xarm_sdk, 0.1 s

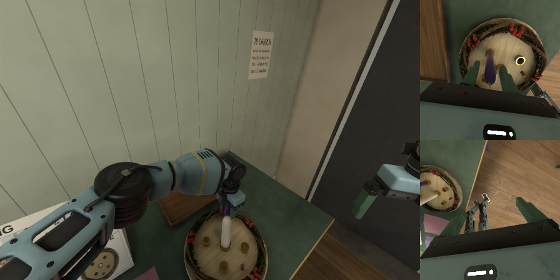R 327 -391 352, 0 0 -100, -30 -96 0, 110. L 512 -68 134, 0 0 -100, -82 -57 0, 44. Base. Head 0 29. Camera 113 0 663, 88 0 -48, 0 -100 0
right.set_servo_cartesian([326.9, -391.3, 351.8, -179.9, 0.0, -17.2])
right.set_gripper_position(850)
left.set_servo_cartesian([511.6, -68.2, 134.3, 179.9, 0.2, -55.2])
left.set_gripper_position(340)
base.move(0.0, 0.0, 0.0)
head.move(0.0, 28.7)

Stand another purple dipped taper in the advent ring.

right.set_servo_cartesian([327.0, -391.3, 351.4, -179.9, 0.1, -17.2])
left.set_servo_cartesian([511.6, -66.7, 167.8, 179.8, 0.2, -55.2])
base.move(-0.2, 0.1, 0.0)
head.move(0.0, 28.6)
